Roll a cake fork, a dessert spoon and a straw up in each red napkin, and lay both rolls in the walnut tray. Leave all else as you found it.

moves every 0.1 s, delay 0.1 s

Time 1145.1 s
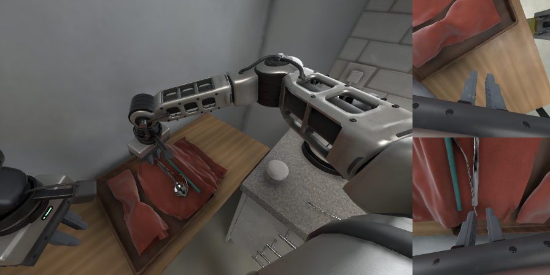C545 R454604329483598512446500416018e534535327 L436587270500600500501500400016e375521233 E478545

R503503505499503500500
R501504503500503500495
R500508502500503500500
R500510501500502500500
R500507501
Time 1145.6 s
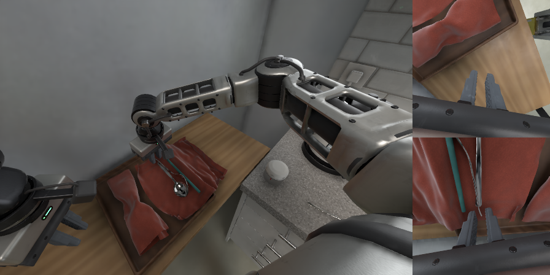C545 R455607331483598512441500419016e535537327 L436587270500600500501500400016e375521233 E478545

hold
hold
R500500500500500500484
hold
hold
hold
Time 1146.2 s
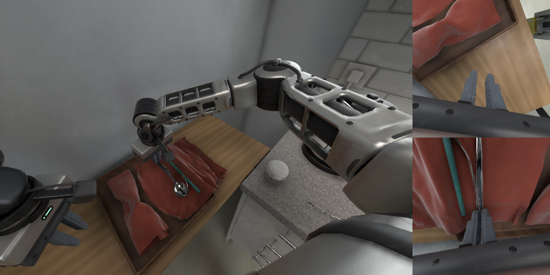C545 R455608331483598512441500419003e534538327 L436587270500600500501500400016e375521233 E478545

hold
hold
hold
hold
hold
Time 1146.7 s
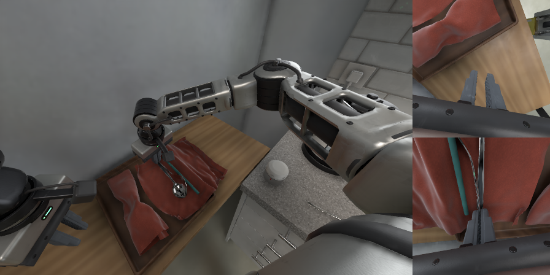C545 R455608331483598512441500419003e535538327 L436587270500600500501500400016e375521233 E478545

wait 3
R500497500
R500494500
R500492500499501499500
R500490499
R500488500499500499500
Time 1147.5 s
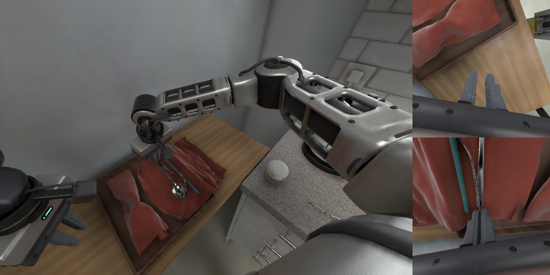C545 R455605331484598511441500420003e534536327 L436587270500600500501500400016e375521233 E478545

R501488501499500498500
R501491501
R500494500
hold
hold
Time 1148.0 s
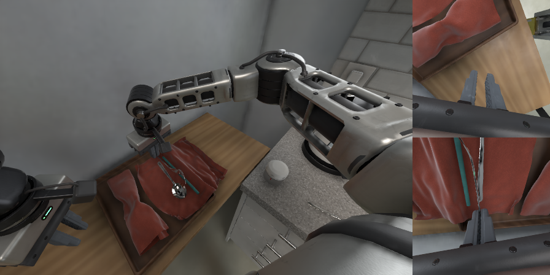C545 R455601331486598511440500420003e534534327 L436587270500600500501500400016e375521233 E478545

hold
R501500498498501501500
R501500497496501503500
R501500496494501505500
R502500495492502507500
R502500493491502509500
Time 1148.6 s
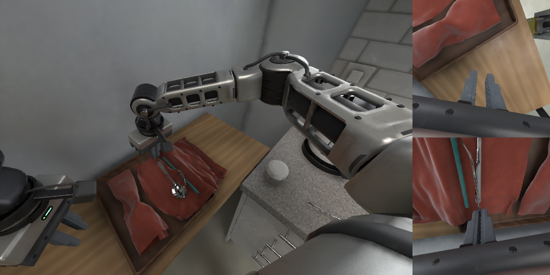C545 R456601330480598504439491421003e539536328 L436587270500600500501500400016e375521233 E478545

R502500493490502509500
R501500494489503509500
R501500494489503510500
R501501494489503510500
R500501495489502510500
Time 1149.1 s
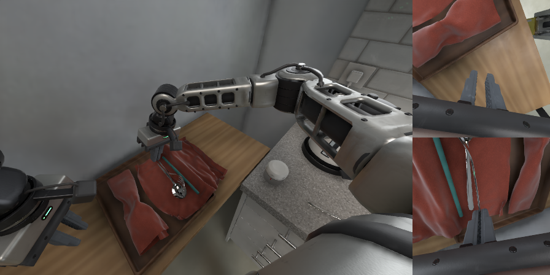C545 R457601326463592487439465428003e550543327 L436587270500600500501500400016e375521233 E478545

R499501495489502510500
R499501495489503509500
R500502496489503509500
R499502497490502510500
R499502498490502510500
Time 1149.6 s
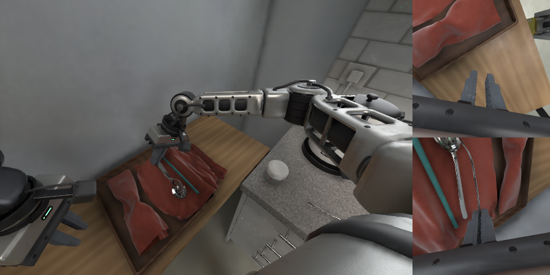C545 R456602324446579471445441441003e557551325 L436587270500600500501500400016e375521233 E478545

R500502498489503509500
R500504499491502507500
R499506499494501505500
R499508498
R499509499
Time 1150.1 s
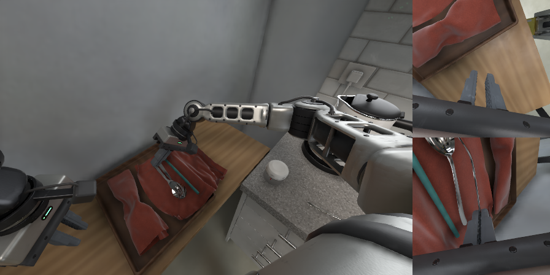C545 R456604323435566462452426453003e560558322 L436587270500600500501500400016e375521233 E478545

R499506499500500500500
hold
hold
hold
R502500501
R502501502
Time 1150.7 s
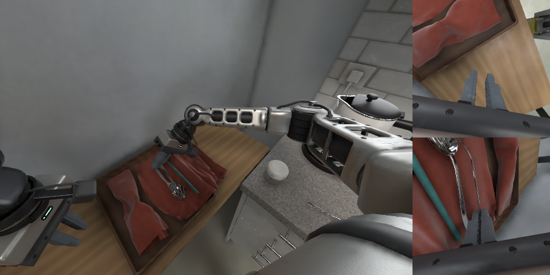C545 R456606323435566462452426453003e560559322 L436587270500600500501500400016e375521233 E478545

R502502501
R501502500500500500515
R500501500500500500507
R499500500500500500496
hold
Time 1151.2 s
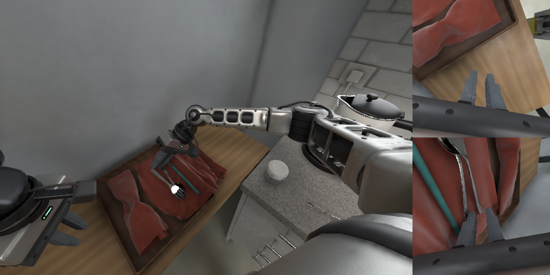C545 R456607323435566462452426453010e560559322 L436587270500600500501500400016e375521233 E478545

hold
hold
R500499500
R501497501
R504495502
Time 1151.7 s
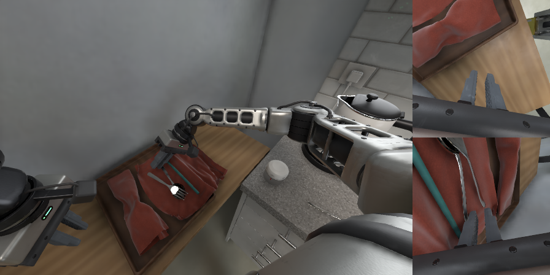C545 R456606323435566462452426453013e560559322 L436587270500600500501500400016e375521233 E478545

R508492504
R509491506
R506494504
R502498501
hold
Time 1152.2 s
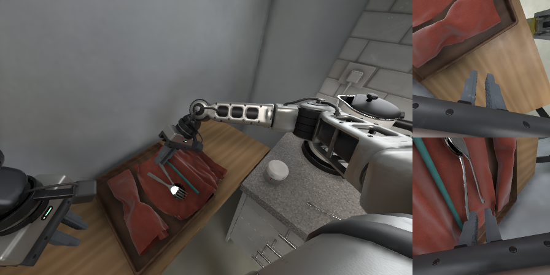C545 R460603325435566462452426453013e563557322 L436587270500600500501500400016e375521233 E478545

hold
R500498500501501498500 L503501502
R499495501503501496500 L508501504
R499492502505501494500 L513500507
R499491502507501492500 L518500509
R496490501508502490500 L522501510
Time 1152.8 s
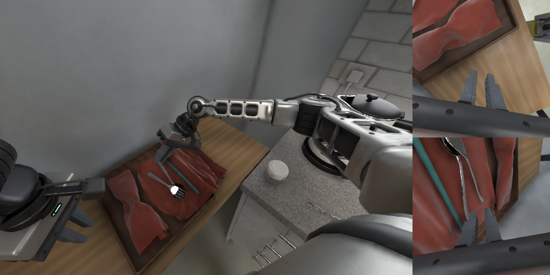C545 R459600325439573467446432450013e561552324 L440587272500600500501500400016e378520241 E478545

R494489501509502489500 L524502511
R494491501510502489500 L525503511
R495494501510503489504 L526504510
R495497500510504489500e481479505 L526503509e518498527
R494499500510505490500e480480503 L524503509500500499504e519496523
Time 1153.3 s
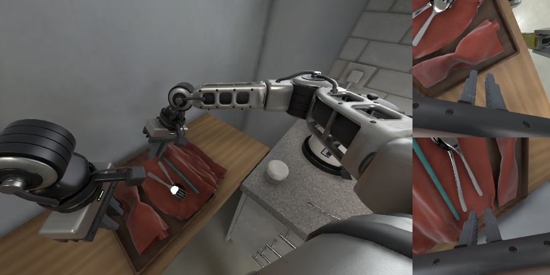C545 R457596326455588484432454442017e552541328 L454589278500600499502499400016e388520257 E478545

R492500499509507491500 L523503509e519501522
R491501498509508492500 L523504510e519503521
R489502497510507492500 L523506511501500500500
R488502496510507492503 L523508510
R487502496510508492500 L523510509
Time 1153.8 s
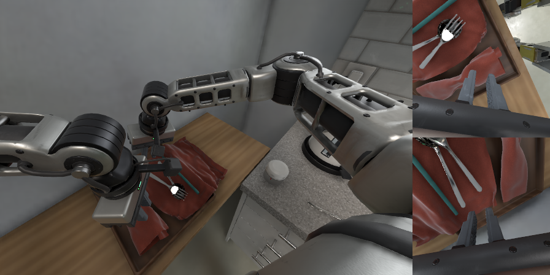C545 R452596325469595506419477446017e538534327 L467591283500600500501500400020e399521269 E478545

R486503496510508492504 L522512508500500500505
R485502495509507493500 L519512507
R486502495508506494500 L517511507
R489502496506505495500 L512509506
R492502497504503497500 L508506503500500500505
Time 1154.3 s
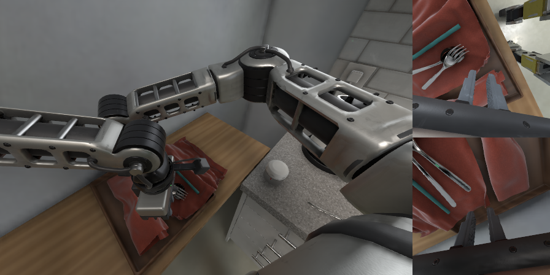C545 R444598322484595525411497455021e521531323 L478597288500600500502500400020e409525276 E478545

R496501498503501498500 L504503501500500500505
L501501500500500499497
R500500500500500500500 L500500500
hold
hold
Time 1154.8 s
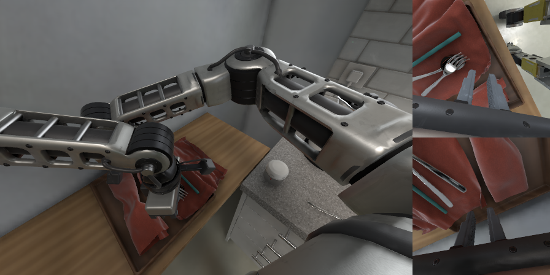C545 R443598322487595528410501457021e519531322 L479598288500600499502499400022e409526277 E478545

hold
R501500500499499500505 L500500501501502501504
R503501500498498499514 L500501503501505502511
R505501500498496499500 L501501506501508503500
R506500500497495498512 L502501508501510503510
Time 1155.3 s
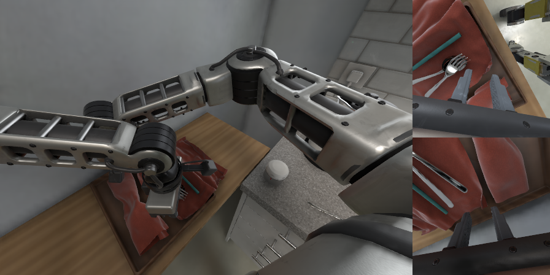C545 R444598322487596526411500454035e520531322 L479599289498600501495500400033e411526277 E478545

R508500501496494498500 L502501510501512504500
R509501501496494498512 L502502511501513505509
R510502501496493498500 L502502511501513505500
R510503501496493497512 L502502510502514504510
R511503501496493497500 L501502509502514504500
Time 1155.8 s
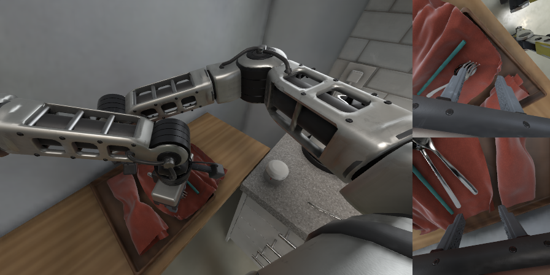C545 R449599322488598517418500443071e525531324 L480599295490599504470501405062e417525280 E478545

R511503502496493497510 L501503508501513505508
R511504502496493498500 L502503509501513505500
R511504503496494497505 L501504509502514504500
R511505503496494496500 L500504510503514504500
R511507504496494496504 L500504510503513504505
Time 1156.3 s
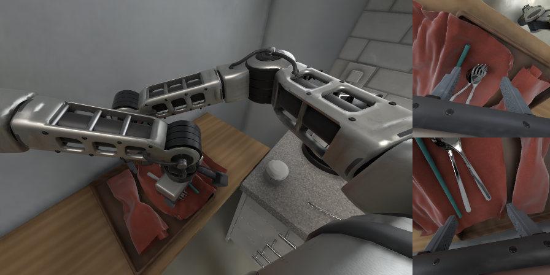C545 R455601324493599508426500433086e529533326 L481601300484598511447501415070e422524282 E478545

R509510503496495497500 L500506509503513504500
R506512501497496497500 L500508508502513503500
R503512500498498498500 L500510505502510502500
R501511500 L500512502502507502500
R500510500 L500513500
